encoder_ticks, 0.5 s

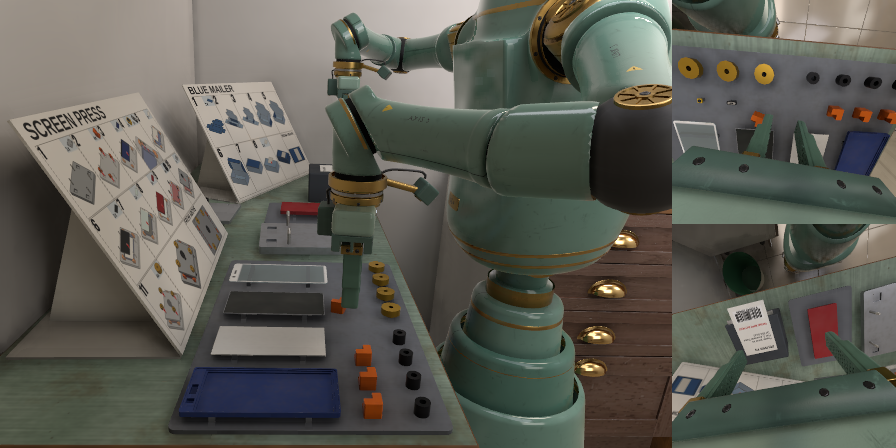R joints 79 75 -66 138 131 -119 102, 340 -300 183, 0 0 -100, 0 100 0, 110. L joints 49 67 -57 127 102 -108 81, 366 301 56, -1 0 -100, 15 99 0, 32. Torso joints 303. Base. Camera 429 877 334, -6 -95 -31, -100 5 5
2946,2904,1293,3613,3535,689,3207,110,2602,2810,1394,3491,3209,815,2966,32,303,0,0,2048

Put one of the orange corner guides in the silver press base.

2946,2904,1294,3613,3535,690,3206,110,2597,2706,1360,3453,3154,790,2907,32,303,0,0,2048
